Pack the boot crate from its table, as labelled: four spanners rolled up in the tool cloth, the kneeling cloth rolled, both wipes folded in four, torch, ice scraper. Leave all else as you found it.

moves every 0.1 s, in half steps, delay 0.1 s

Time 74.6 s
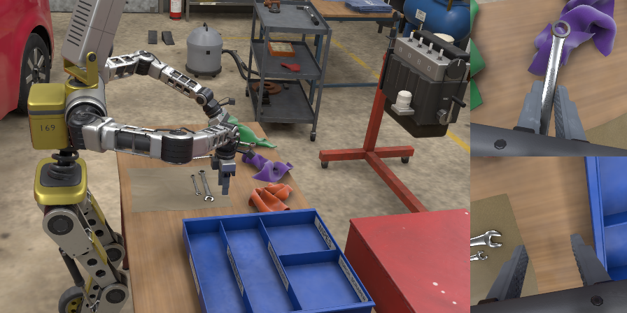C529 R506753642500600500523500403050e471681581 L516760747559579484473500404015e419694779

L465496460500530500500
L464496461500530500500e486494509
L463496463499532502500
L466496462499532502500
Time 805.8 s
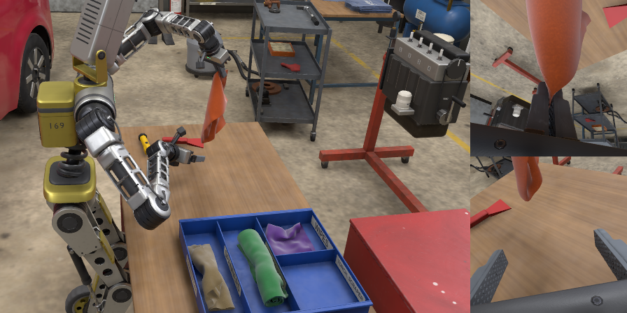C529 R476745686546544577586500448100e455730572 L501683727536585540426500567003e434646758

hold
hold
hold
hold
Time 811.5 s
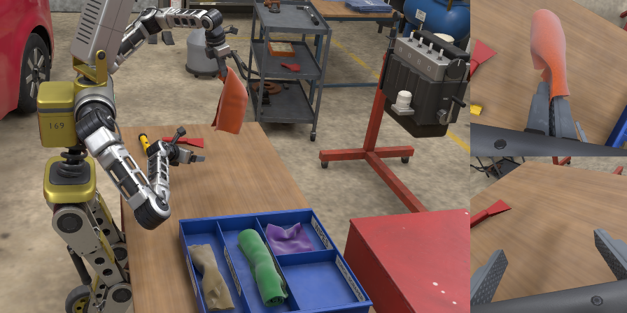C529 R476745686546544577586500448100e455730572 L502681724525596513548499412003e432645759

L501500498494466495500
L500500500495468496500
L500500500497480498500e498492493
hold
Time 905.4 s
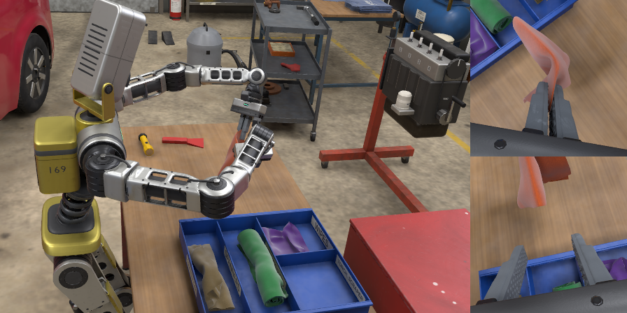C529 R523718625489578561598496522052e499684526 L518716665479588458418508557004e459675697

R491494528 Le501492498
R490492537504500501494
R491494536506500502493
R491496533506500502500
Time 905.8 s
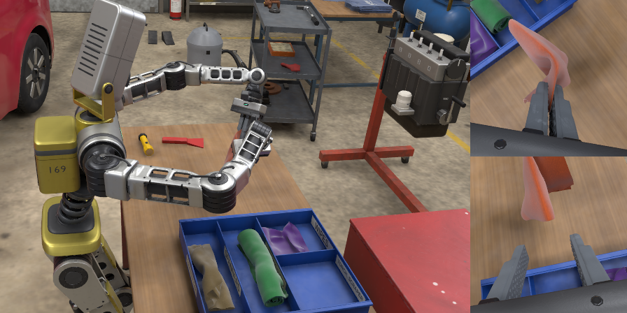C529 R521716631489577563597496522048e500682529 L518715665479588458418508557004e459674697

R491494533504500501500
R493504530
R494516525502500501497
R495526524
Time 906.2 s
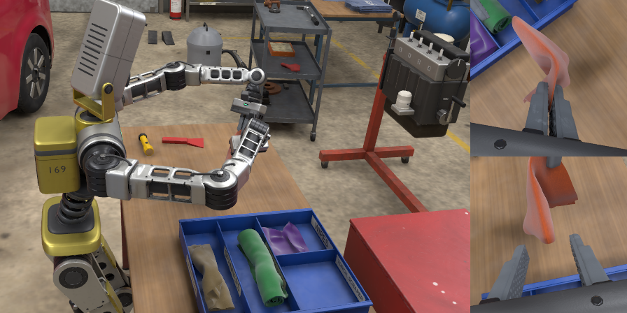C529 R519717637488575565598497522045e501683534 L518715665479588458418508557004e459674697

R495528524
R495528524
R495526524
R498516513
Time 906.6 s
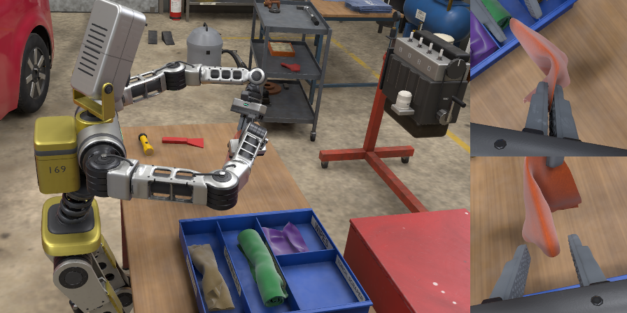C529 R518723643488575565598497522045e502686538 L518716665479588458418508557004e459675697

R499506504500502500503
hold
R500500500500500500496
hold
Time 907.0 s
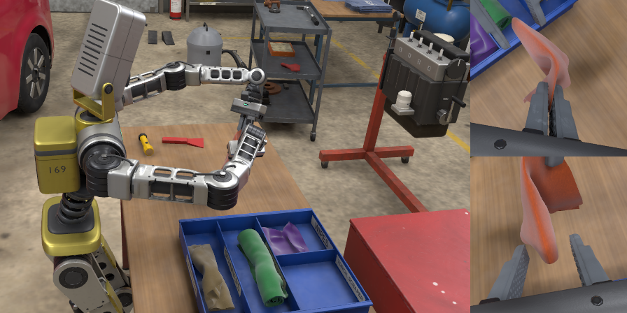C529 R518724644488575565598497521048e502687540 L518715665479588458418508557004e459675697

hold
hold
hold
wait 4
R498498499501500498493
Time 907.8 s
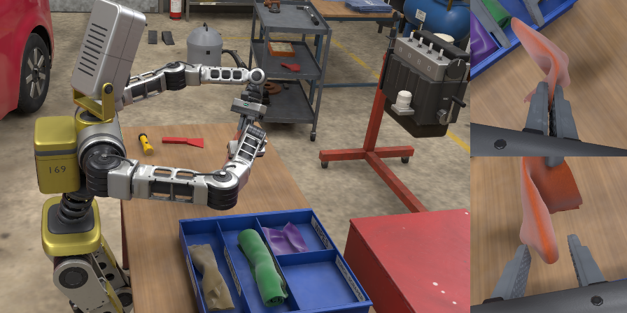C529 R518724644488575565598497521044e502687540 L518716665479588458418508557004e459675697

R497496500
R498496499500500500493
hold
R500500500500500500493
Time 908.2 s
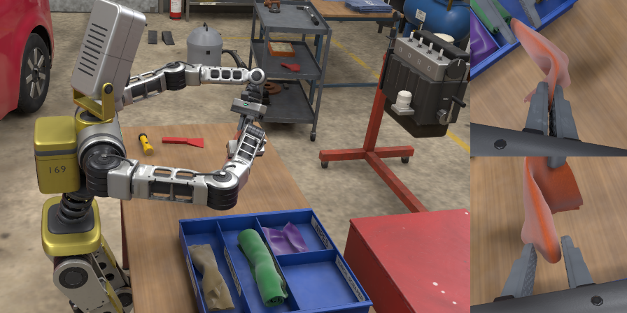C529 R518723644488575565598497521030e502687539 L518716665479588458418508557004e459675697

hold
R500500500500500500493
hold
hold
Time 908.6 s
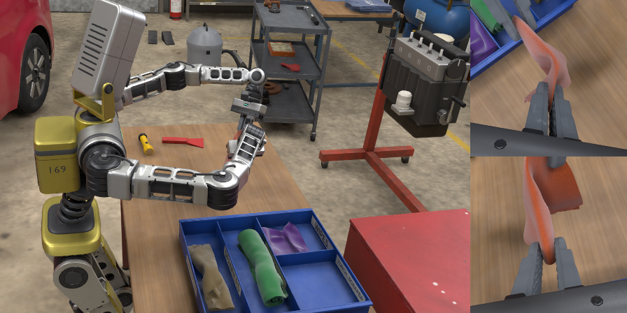C529 R518723644488575565598497521016e502687539 L518716665479588458418508557004e459675697

R500500500500500500494
hold
R500500500500500500497
hold
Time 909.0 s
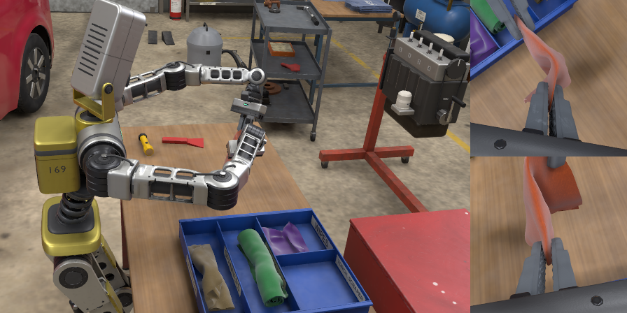C529 R518723644488575565598497521006e502687539 L518716665479588458418508557004e459675697

R500500500500500500497
hold
hold
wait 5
R504500495495500496500 L504504495500490500500
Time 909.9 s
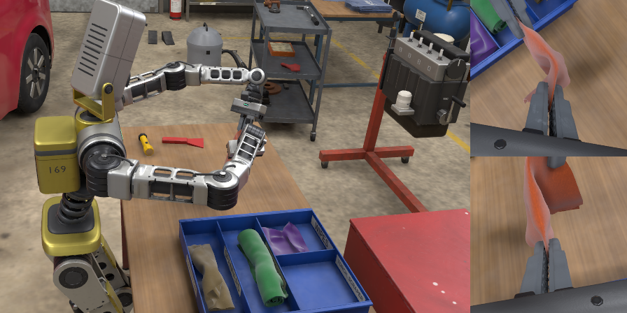C529 R518723644488575565598497521004e502687539 L518716665479588458418508557004e459675697

R508500489491500496500 L505506489500480500500
R511500488486500495500 L505508489498476499500
R512502487486502495500 L504508491498476499500
R512502487486502495500e500478507 L504510491500476500500
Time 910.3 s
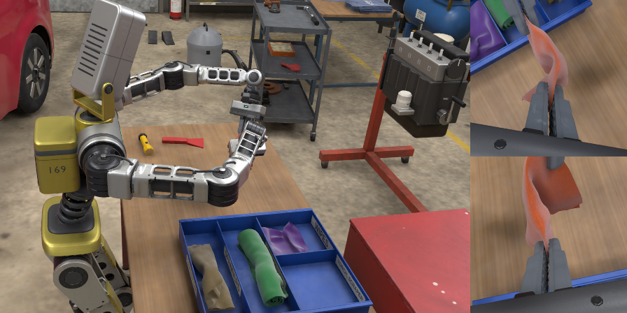C529 R520723642491580560597495522004e502685540 L519717663485588455411508545004e457675699

R511500485486502495500e500476510 L505510489500476500500
R509500487486500495500e498476509 L505508489500474497500
R511500488486500495500e498482509 L506508492500474497500
R511500488486502495500 L505506489500474500500
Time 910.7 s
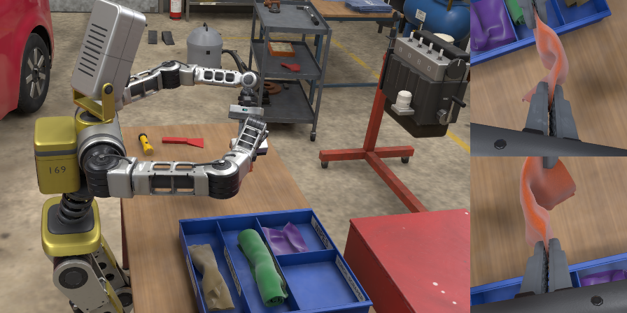C529 R522724639494585552597494521004e502680542 L521719661495588453404509528004e454676703

R512500487486502495500 L507508488500476500500
R512502487486502495500 L507508488498476499500
R511500488485500494500 L505508489498474499500
R509500487485500494500 L504508491500474500500
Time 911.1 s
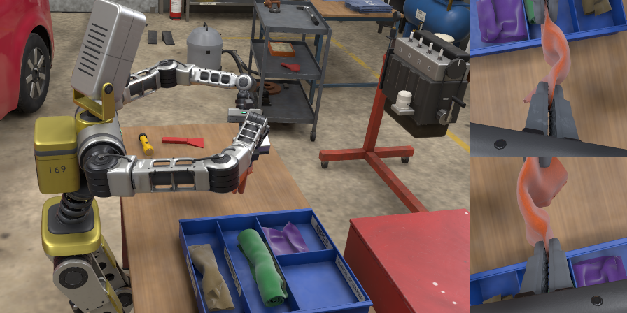C529 R524724636498590543597492521004e502677544 L522721658503588452401509510004e451676706

R511500485486502495500 L504508491501474498500e487490511
R512500487486502495500 L507508490501476498500
R511500488486502495500 L505508489498476499500
R512500487486502495500 L504506491498474499500
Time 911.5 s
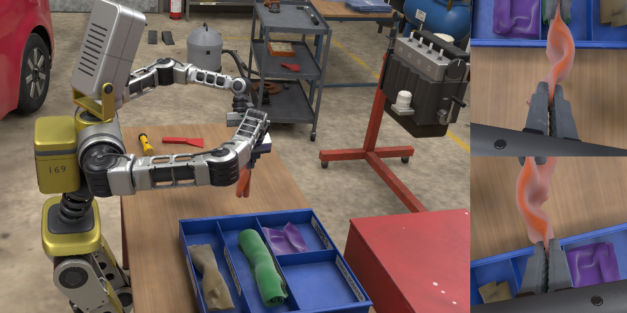C529 R527724633502594533597491521004e502674547 L523722656513588454401510492004e449675708

R511500485489502495500 L503504492500476500500
R506498492492500497500 L502502494500486500500
hold
hold
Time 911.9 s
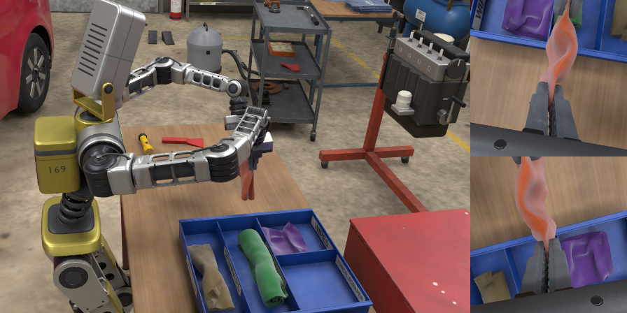C529 R528724631504596526597490521004e501672548 L523723655519588456403510479004e448675709

hold
hold
hold
hold
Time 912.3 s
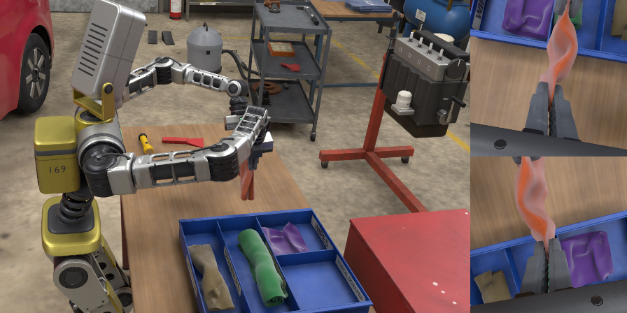C529 R528724631504596526597490521004e501672549 L523723655519588456403510479004e447675709

hold
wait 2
R521502481502500494500 L525500483502498494500
R544502463501500488500 L546500467502498487500
R555502451502500487500 L558500458503500485500
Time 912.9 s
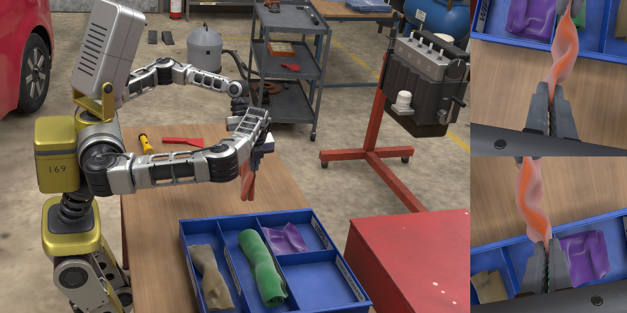C529 R531724629507596527597487521004e501673547 L527723653522587456403513479004e449675708

R554502453502500487500e498498462 L556498461503500485500e534498463
R552500456502500487500 L553500462502498484500e530496465
R552500459502502487500 L553500462503498482500e528498466
R555500459502502487500 L551502461502500484500e530502462
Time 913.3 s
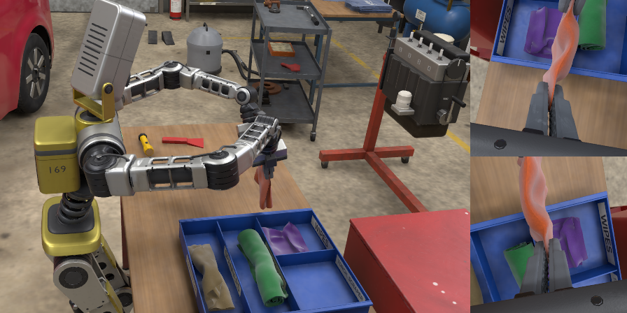C529 R543724619516595528595477521004e501673540 L538723644531585458405524479004e456675700

R555500459502500487500 L551502461503500485500
R555498456502500487500 L554502460503498485500
R554498457501500486500 L551502461502498484500
R546502467503500485500 L545506469502500484500
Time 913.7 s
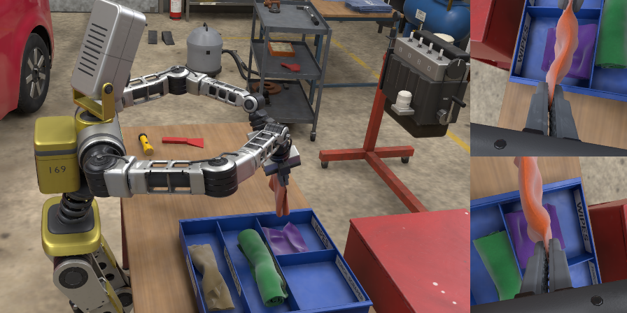C529 R554724609525592529593468520004e500674534 L549724635540583460408534479004e462676691

R541508475503502485500 L541508478502500484500
R537510480502502487500 L539510481503500485500
R540512480502500487500 L537510480503500485500
R538512478502500487500 L535512479502500487500
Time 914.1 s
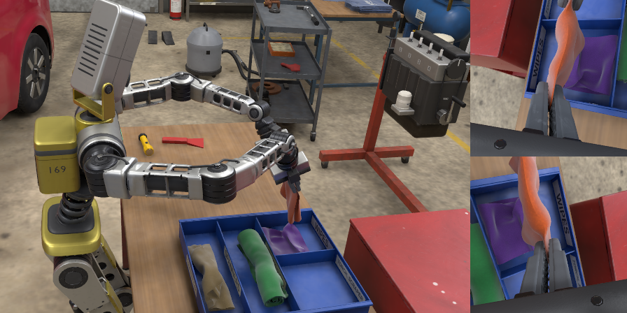C529 R563725604534589531589459519004e500676530 L558726630548578461413544480004e466679684

R535510479504500488500 L538514478502500487500
R535508479505500486500 L537512480502500487500
R536510482503500485500e497504488 L537512480502500487500
R537512483502500487500 L537510480503500485500
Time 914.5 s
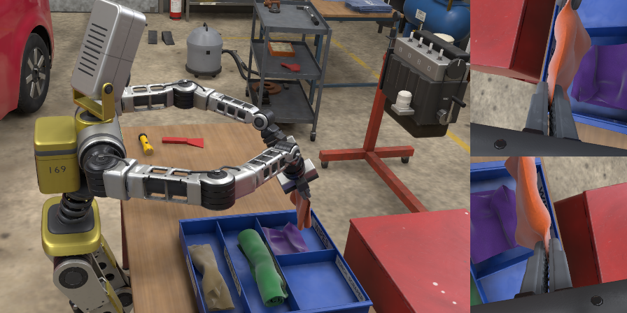C529 R571728599543584533585450518004e499679527 L566728625555574462417552481004e469682677

R536512482504500488500 L534510480502500487500
R522522487502500491500 L524520488500500490500
R511530495502500494500 L512528497500500493500
R505534504501500496500 L506534502501500496500
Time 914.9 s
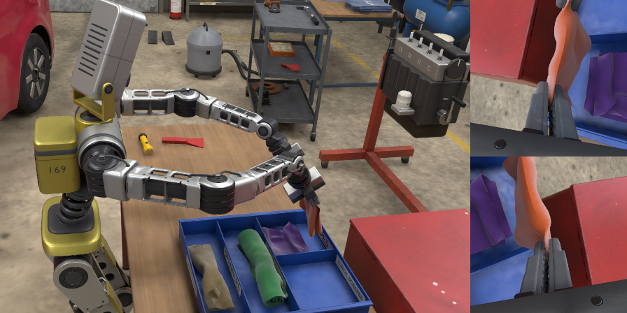C529 R577732596549580534581444518004e499681526 L571732622561570463421559482004e471686670

R505532504501500496500 L506532502501500496500
R503532502 L507534500501500496500
R506532502502500497500 L509534502502500497500e502516484
R508530503 L509528502502500497500
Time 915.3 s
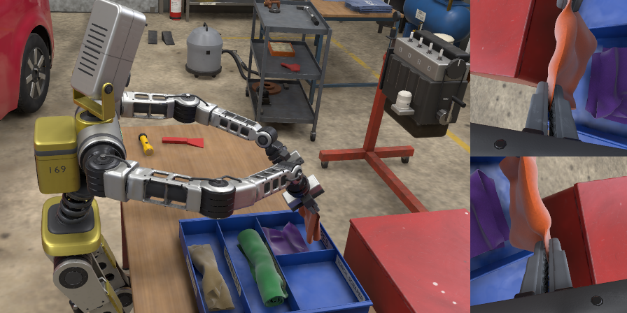C529 R577739596551579535579442518004e500685526 L573739622563568463423561482004e471691669

R510522503501500496500 L510520503501500496500
R510520503 L512520501
R510520503501500496500 L512520501501500496500
R510520503 L512520501
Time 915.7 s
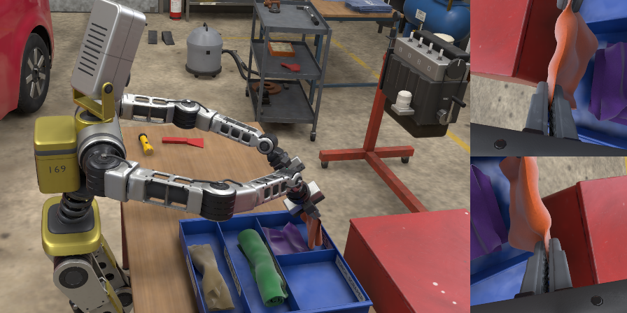C529 R580744597552578535578440517004e500688528 L575744622564567463424563483004e472695665

R509518502 L509518504501500496500
R506510502500500497500 L505512504
hold
hold
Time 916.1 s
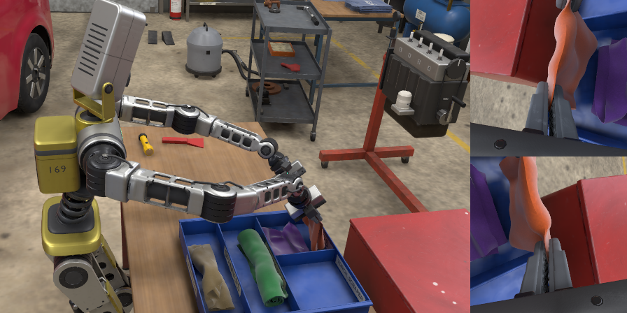C529 R581747597554577535577438517004e500690529 L577747623566566463426565483004e472698661

R500500500
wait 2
R500508500499502502500 L501506498500500500500
R501516498498504503500 L498514499500500503500
R501522498496504505500 L497520498
